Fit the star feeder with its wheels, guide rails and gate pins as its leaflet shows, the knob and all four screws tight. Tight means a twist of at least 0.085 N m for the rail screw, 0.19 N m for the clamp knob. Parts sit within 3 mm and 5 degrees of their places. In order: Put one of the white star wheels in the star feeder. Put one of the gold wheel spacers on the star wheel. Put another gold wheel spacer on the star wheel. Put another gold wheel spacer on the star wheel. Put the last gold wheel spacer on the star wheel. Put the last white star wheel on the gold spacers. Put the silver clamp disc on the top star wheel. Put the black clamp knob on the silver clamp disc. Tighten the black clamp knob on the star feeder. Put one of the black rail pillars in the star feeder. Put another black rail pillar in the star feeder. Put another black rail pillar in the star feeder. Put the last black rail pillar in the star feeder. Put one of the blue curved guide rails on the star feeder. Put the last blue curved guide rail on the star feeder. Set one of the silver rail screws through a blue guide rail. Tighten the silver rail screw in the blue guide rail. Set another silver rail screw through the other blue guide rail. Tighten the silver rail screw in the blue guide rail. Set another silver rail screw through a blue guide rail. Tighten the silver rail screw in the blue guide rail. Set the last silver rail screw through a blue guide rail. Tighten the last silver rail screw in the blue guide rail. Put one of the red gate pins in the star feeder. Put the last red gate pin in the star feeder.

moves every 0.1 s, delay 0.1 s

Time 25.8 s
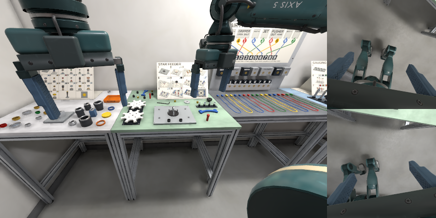C530 R537538341501600500592499540110e595494294 L465529301501600501592499540110e411488250 E476530

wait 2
L502500500500499498500
L506501500500498496500
L510501499500498493500
L515501499499497490500e496502499
L518500499499495488500e496502499
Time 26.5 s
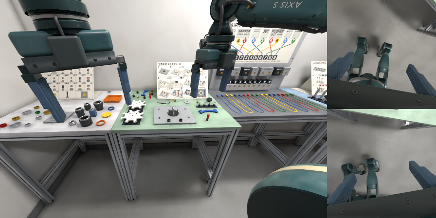C530 R537538341501600500592499540110e595494294 L469530301509600501590492543110e409489250 E476530

L522498499498493485500e494504500
L525496498497492482500e492505500
L528493498496490480500e491506499
L530489498495488478500e490507499
L532484499493487475500e489508499
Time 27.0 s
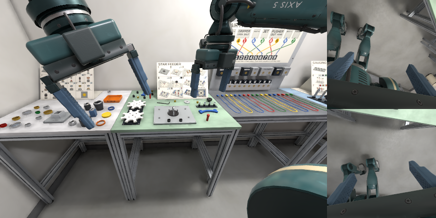C530 R537538341501600500592499540110e595494294 L482527300540591499575467557110e406491250 E476530

L531479500491485473500e488509499
L529473502488483471500e487510499
L527467505486482469500e486510498
L522461508483480468500e486511498
L515457512480479468500e486512497
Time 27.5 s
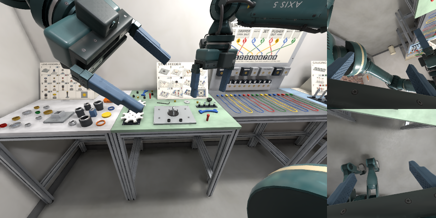C530 R537538341501600500592499540110e595494294 L498513301582557502530454584110e400496249 E476530

L507455517477478466500e485513497
L498455522474478465500e485513497
L488455528470478464500e485514497
L479461533468478464500e486515496
L469469538466477464500
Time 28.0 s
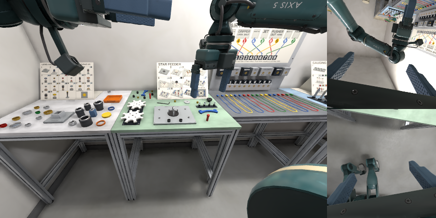C530 R537538341501600500592499540110e595494294 L497488313596503527473503596110e392502247 E476530

L460479540464478464500
L451489541463478463500
L446501540463478464500
L441511536462478464500e486515491
L438518528463478464500e486517491
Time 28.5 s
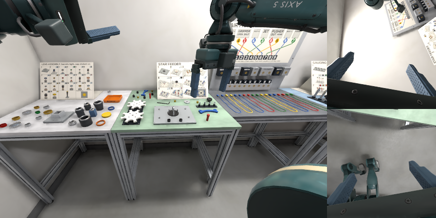C530 R537538341501600500592499540110e595494294 L472481335566480572472583549110e385510244 E476530

L437528520463479465500e486518490
L438538513464479467500e488515488
L439545506465477470500e489514487
L442550497466477474500e490512486
L446554489467477476500e491510486
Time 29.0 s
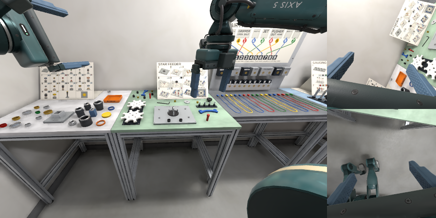C530 R537538341501600500592499540110e595494294 L437501343524512596528594481110e377519237 E476530

L450555480467477478500e492509486
L457553472468478480500e493508486
L465549465470479483500e494508487
L471546459471480485500e495508488
L475543455471481486500e495508488
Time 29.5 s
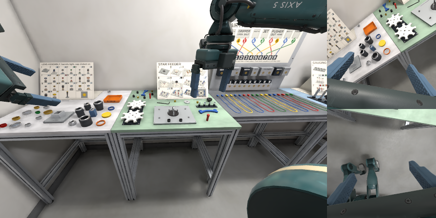C530 R537538341501600500592499540110e595494294 L413530328501563578573553457110e373525229 E476530

L479536454473483489500e496506489
L483530454474484491500e497505491
L487525454476485492500e497505490
L489519456479487494500e497505489
L491515458480490496500e498503491
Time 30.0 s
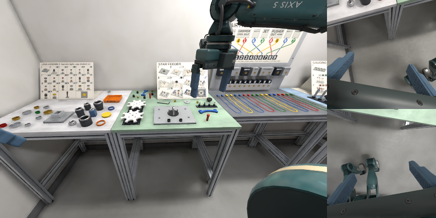C530 R537538341501600500592499540110e595494294 L404548302498592539593517466110e370529222 E476530

L492511462482491497500e498504492
L494508467484492497500e499503495
L495506471486494498500e499502495
L496503475488495499500e499502496
L497502480491496499500
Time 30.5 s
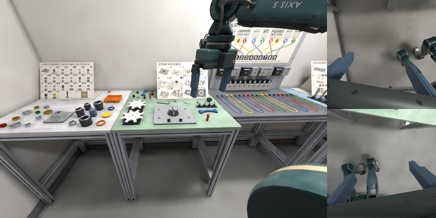C530 R537538341501600500592499540110e595494294 L400553282499600509598503478110e369531217 E476530

L497501486493498499500
L498501491495499500500
L499500496498499500500
L500500498
hold
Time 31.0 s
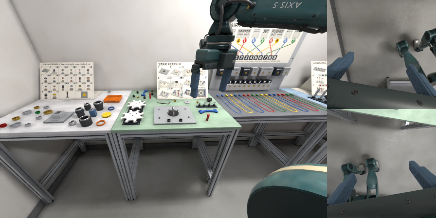C530 R537538341501600500592499540110e595494294 L399554277500600500598500482110e369532216 E476530

hold
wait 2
R498500499500502502500
R496499498499504506500
R493499498499506509500e507503495
R490498497499508512500e508503493
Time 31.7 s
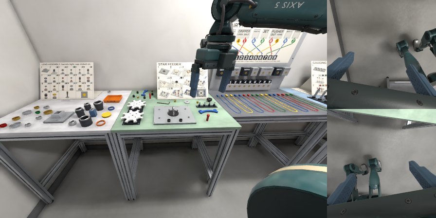C530 R536538340497600500593503537110e596495294 L399554277500600500598500482110e369532216 E476530

R487495496498510515500e511506493
R485493496496512519500e514508492
R483490496495514522500e516510491
R480485495493516525500e517513490
R479479496490518528500e518515490
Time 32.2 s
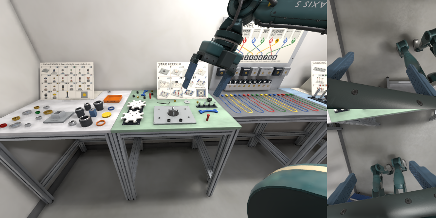C530 R528535338465594499592534516110e602499290 L399554277500600500598500482110e369532216 E476530

R478473497487520531500e519517490
R479466498484520533500e519520491
R483459500481520535500e518523492
R487452503476520538500e518526493
R494447506471519540500e517529495
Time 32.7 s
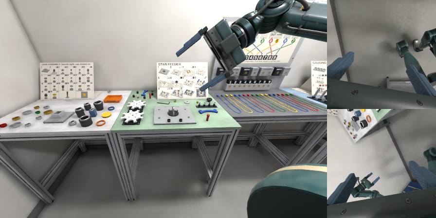C530 R517518337418557501554579470110e612509284 L399554277500600500598500482110e369532216 E476530

R501445510466516541500e515531497
R509445514462513543500e513534500
R516448519457510544500e510534503
R522455523453506543500
R524466528451501542500
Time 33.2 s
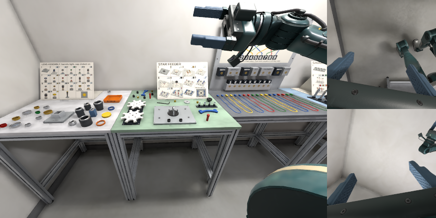C530 R519488344403485517478547415110e620525283 L399554277500600500598500482110e369532216 E476530

R522478532447496542500
R515493533445491538500
R505506532443487536500
R493518529443485532500
R481526522444484526500
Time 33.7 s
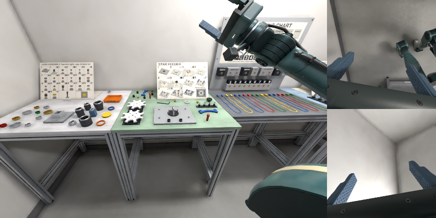C530 R529480361427452549491436424110e619543292 L399554277500600500598500482110e369532216 E476530

R474532515447486518500
R474541513449489511500e487506520
R477549512451493506500e490500515
R481554508453497502500e489496514
R484557503454500498500e489494514
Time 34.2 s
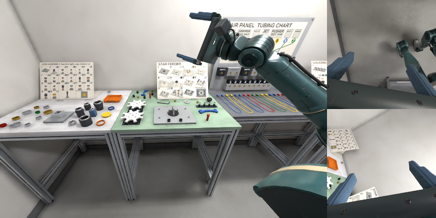C530 R517501370427490567528405516110e611549304 L399554277500600500598500482110e369532216 E476530

R487557496455502496500e489495514
R491556489457504494500e489493513
R495552483461505491500e490492512
R500546478464506489500e490491511 Le500500500
R504541475467508488500e490490510 Le500502500
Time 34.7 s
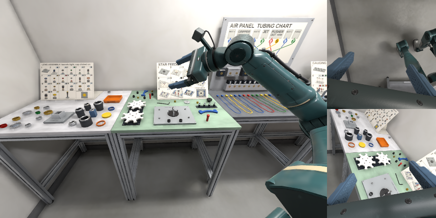C530 R511532366432549555527446580110e605546310 L399554277500600500598500482110e369532215 E476530

R508535473471509486500e491489508
R512529472474508485500e490489508
R515523474477508484500e491488507
R517518475480509484500e490488507
R518513477483509484500e493489505
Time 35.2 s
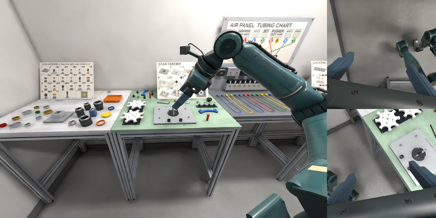C530 R516549351457586527534487593110e600539315 L399553277500600500598500482110e369532216 E476530

R519510480486508485500e492491505
R518506482488507486500e494493504
R517504484490507487500e494491503
R515502486492506488500e496492502
R513500489494505490500e496494502
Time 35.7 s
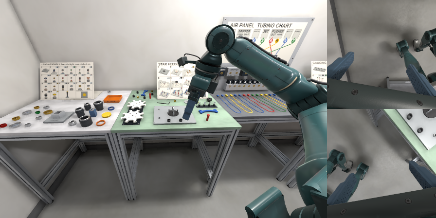C530 R526554340486599507547500588110e597534317 L399554277500600500598500482110e369532216 E476530

R511499492496503492500e497494501
R508499495497502494500
R504500497498502496500
R501500498
R501500499
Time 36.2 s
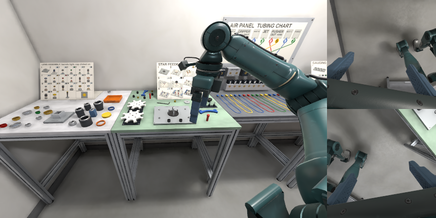C530 R531554335500600500553500585110e595532317 L399554277500600500598500482110e369532216 E476530

hold
hold
hold
B502499499
B508495496
L500500501 B516490491
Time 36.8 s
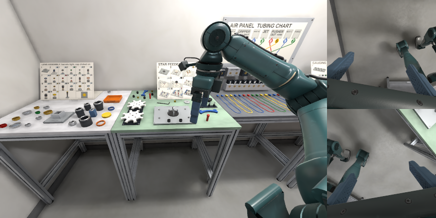C530 R532554335500600500553500585110e596532318 L399554277500600500598500482110e369532216 E476530

R500501502 B523486486
B530481482
B537477479
B542473476
B547470473
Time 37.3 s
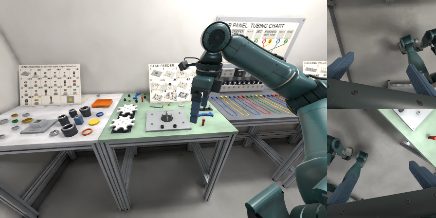C530 R531554335500600500553500585110e596532318 L399554277500600500598500482110e369532216 E476530

B551467471
B553465469
B556464467
B556464467
B557463467
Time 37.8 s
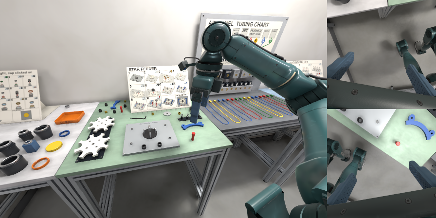C530 R531554335500600500553500585110e595532317 L399554277500600500598500482110e369532216 E476530

B556463467
B554465468
B552467470
B547470473
B543473475
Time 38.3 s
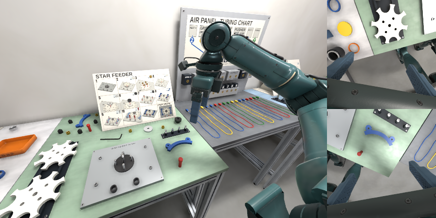C530 R531554335500600500553500585110e596532317 L399554277500600500598500482110e369532215 E476530

B537476478
B531480482
B524485486
B518489490
B510494495
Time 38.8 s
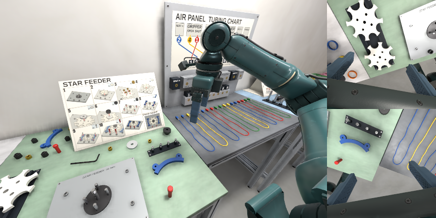C530 R531554335500600500553500585110e595532317 L399554277500600500598500482110e369532216 E476530

hold
hold
hold
hold
hold
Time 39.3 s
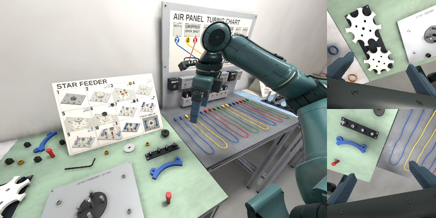C530 R531554335500600500553500585110e596532317 L399554277500600500598500482110e369532216 E476530

hold
E506504
E526521
E555544
E578562
E584566
E566552
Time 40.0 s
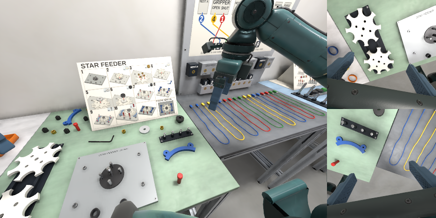C539 R551551329500600500568500574110e610529299 L410551296500600500593500464110e369529241 E487538

hold
hold
hold
hold
hold
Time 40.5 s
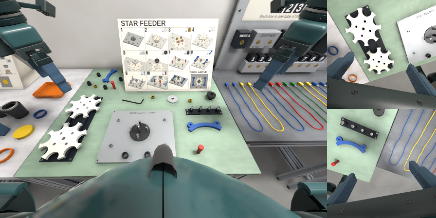C549 R572547316500600500583500556110e623525274 L427547316500600500582500443110e375525273 E500549

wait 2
L497508494500495500500
L494518488500489500500e490503481
L490528481500484500500e486507472
L487534476500479500500
L485541472500475500500
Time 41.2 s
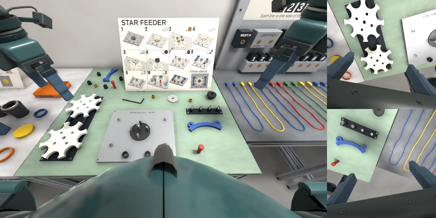C549 R572547316500600500583500556110e623525274 L424554311500600500590500457110e371527265 E500549

L485544471499474500500
L487541474499477499500
L490535481500482500500
L494526490500490500500
L498519496
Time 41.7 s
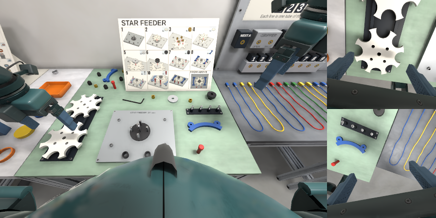C549 R572547316500600500583500556110e624525274 L417577298500600500600500499110e365536245 E500549

L500510499
hold
L500500500
hold
L500501500
L499510500
L498519501500501500500
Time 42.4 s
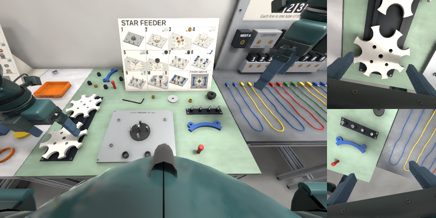C549 R572547316500600500583500556110e624525274 L417582297500600500600500502110e365537242 E500549

L498520501
L499517500
L500510499
L501504500
hold
